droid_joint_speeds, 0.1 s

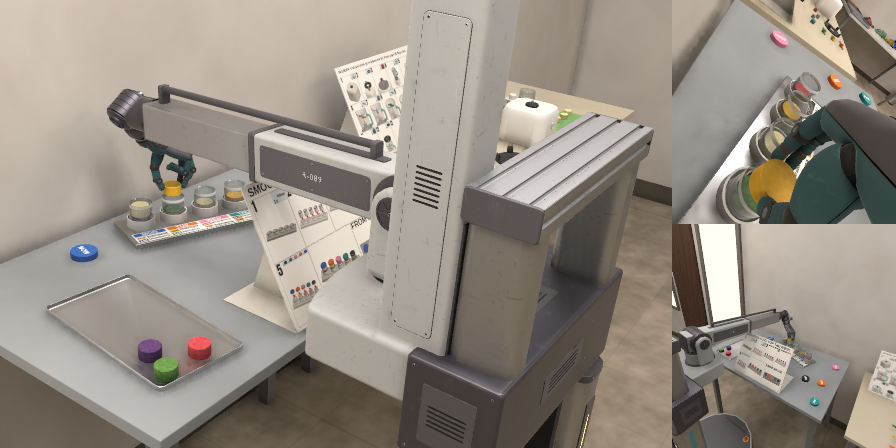R joints 4 86 303 -36 -95 103, 808 -170 105, 0 0 -100, -31 -95 0, 34, tips 15 20 122, 24 69 123, 6 70 123, -8 29 64, -17 32 56. Torso joints 711. Base. Camera -549 1120 914, 51 -74 -44, -80 -59 6

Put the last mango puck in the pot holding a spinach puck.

[0.00, -0.03, 0.001, 0.00, 0.02, 0.02, 0.79, 0.000, 0.000, 0.000, 0.000, 0.000, 0.000, 0.000, 0.000, 0.000, 0.000, 0.000, 0.000, 0.000, 0.000, 0.000, 0.000, 0.000, 0.000, 0.00]
